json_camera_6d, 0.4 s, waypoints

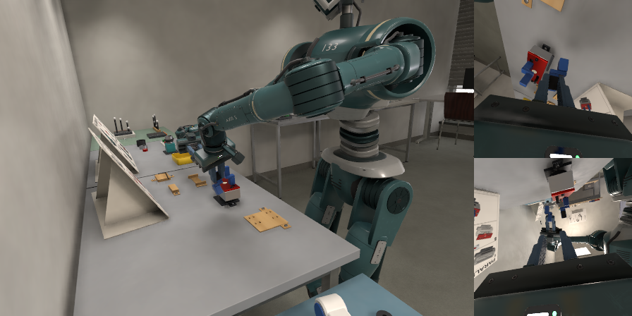R -144 -17 1054, 43 39 -81, 90 -17 40, 28. L -60 56 850, 1 70 71, -80 44 -42, 17. Base. Camera 421, -7 -96 -28
{"right": {"position": [-0.144, -0.017, 1.054], "rotation": [-0.015, 0.905, 0.425, 0.901, -0.173, 0.399], "gripper": 0.028}, "left": {"position": [-0.060, 0.056, 0.850], "rotation": [0.605, 0.567, -0.559, -0.796, 0.436, -0.420], "gripper": 0.017}, "base": [0.000, 0.000, 0.000]}

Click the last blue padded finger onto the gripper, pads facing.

{"right": {"position": [-0.144, -0.017, 1.054], "rotation": [-0.015, 0.904, 0.427, 0.900, -0.174, 0.401], "gripper": 0.028}, "left": {"position": [-0.084, 0.015, 0.907], "rotation": [0.362, 0.838, -0.409, -0.898, 0.196, -0.393], "gripper": 0.000}, "base": [0.000, 0.000, 0.000]}
